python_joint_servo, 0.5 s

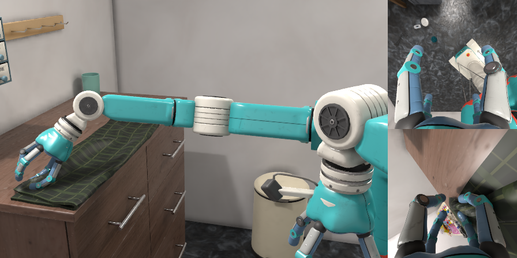R joints 77 68 -43 33 88 -55 -148, 708 -637 829, 72 -4 -70, -38 81 -44, 36, tips 0 -26 123, 24 0 123, 0 24 123, -24 0 123. L joints 114 26 -64 87 -75 101 -2, 418 -27 886, 0 0 -100, 0 -100 0, 126, tips 0 73 123, 73 0 123, 0 -73 123, -73 0 123. Torso joints 215. Camera 807 260 1249, -48 -80 -35, -86 51 0
right.servo_j([1.336, 1.187, -0.744, 0.582, 1.543, -0.961, -2.580])
right.gripper.move(0.036)
right.move_thumb(0.000, -0.026, 0.123)
right.move_index(0.024, 0.000, 0.123)
right.move_middle(0.000, 0.024, 0.123)
right.move_ring(-0.024, 0.000, 0.123)
left.servo_j([1.984, 0.449, -1.117, 1.516, -1.314, 1.766, -0.031])
left.gripper.move(0.126)
left.move_thumb(0.000, 0.073, 0.123)
left.move_index(0.073, 0.000, 0.123)
left.move_middle(0.000, -0.073, 0.123)
left.move_ring(-0.073, 0.000, 0.123)
torso.move(0.215)

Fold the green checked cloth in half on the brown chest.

right.servo_j([1.302, 1.209, -0.739, 0.637, 1.546, -0.952, -2.551])
right.gripper.move(0.022)
right.move_thumb(0.000, -0.019, 0.123)
right.move_index(0.016, 0.000, 0.124)
right.move_middle(0.000, 0.017, 0.123)
right.move_ring(-0.017, 0.000, 0.123)
